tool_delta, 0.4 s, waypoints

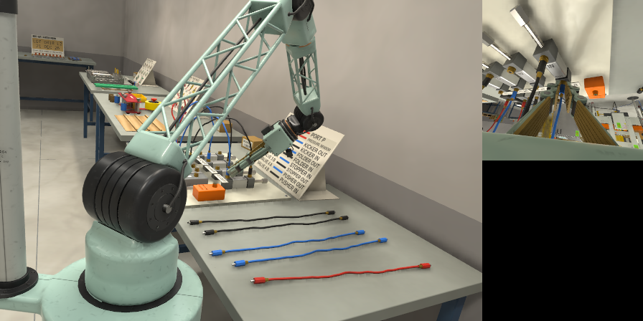R 31 446 1358, -70 71 5, -7 0 -100, 13. Base. Camera 534, 4 29 96, 99 -13 0

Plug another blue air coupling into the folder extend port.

R499500499500500500511 B500500500
